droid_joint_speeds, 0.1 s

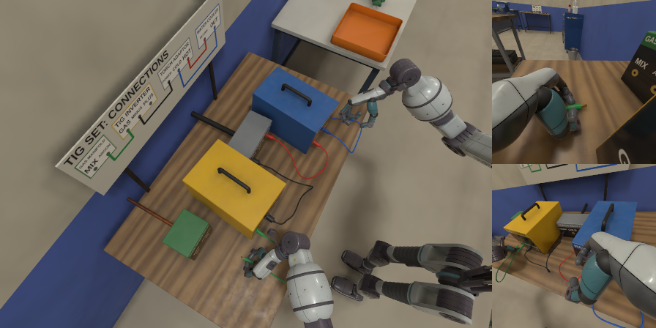R joints 18 42 12 116 76 -92 32, 531 -327 269, -24 61 -75, 97 10 -23, 19, tips 24 31 133, 25 86 135, 9 55 94. L joints 45 42 -66 98 5 -99 160, 671 319 -1, 57 7 -82, 12 -99 0, 0, tips 25 -42 132, 27 -71 135, 9 -54 81. Torso joints 561. Base. Camera 648 390 1211, 19 -35 -92, -88 -48 0

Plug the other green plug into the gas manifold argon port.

[0.00, 0.00, 0.00, 0.00, 0.00, 0.00, 0.00, 0.84, 0.000, 0.000, 0.000, 0.000, 0.000, 0.000, 0.000, 0.000, 0.000, 0.00, 0.00, 0.00, 0.00, 0.00, 0.00, 0.00, 1.00, 0.000, 0.000, 0.000, 0.000, 0.000, 0.000, 0.000, 0.000, 0.000, 0.000, 0.000, 0.000, 0.00]
